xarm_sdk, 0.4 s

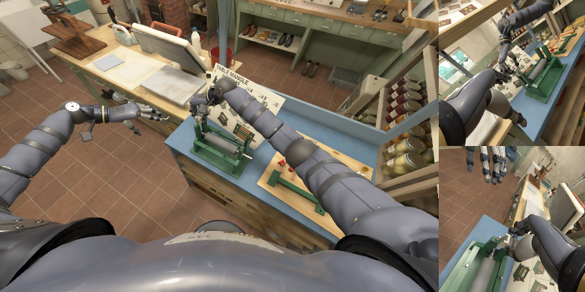R 585 120 222, -1 8 -100, 51 85 6, 19, tips 15 29 124, 24 63 126, 6 63 125, -13 87 121, -24 76 105. L 499 309 251, 18 -40 -90, -38 82 -44, 96, tips 15 12 123, 21 -106 124, 4 -106 125, -13 -107 122, -28 -104 102. Base. Camera 118 4 747, 52 3 -85, 6 -100 0
right.set_servo_cartesian([584.8, 120.2, 221.6, 176.4, -2.7, 149.1])
right.set_gripper_position(166)
right.move_thumb(14.8, 29.3, 123.6)
right.move_index(24.2, 62.6, 126.1)
right.move_middle(5.8, 63.5, 125.1)
right.move_ring(-12.5, 87.1, 121.3)
right.move_little(-24.4, 76.3, 105.1)
left.set_servo_cartesian([499.0, 308.7, 251.2, -154.0, -0.3, -155.4])
left.set_gripper_position(850)
left.move_thumb(15.0, 12.0, 123.1)
left.move_index(21.1, -105.7, 124.2)
left.move_middle(4.0, -106.2, 125.3)
left.move_ring(-12.5, -106.9, 121.5)
left.move_little(-28.1, -104.4, 102.2)
base.move(0.0, 0.0, 0.0)

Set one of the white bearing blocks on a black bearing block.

right.set_servo_cartesian([585.0, 120.6, 194.0, 178.4, -1.4, 150.3])
right.set_gripper_position(37)
right.move_thumb(15.7, 39.8, 121.6)
right.move_index(23.0, 56.8, 124.3)
right.move_middle(5.6, 58.8, 123.4)
right.move_ring(-12.5, 87.5, 121.1)
right.move_little(-24.4, 76.5, 105.1)
left.set_servo_cartesian([498.9, 308.8, 251.2, -154.0, -0.3, -155.4])
base.move(0.0, -0.1, 0.0)
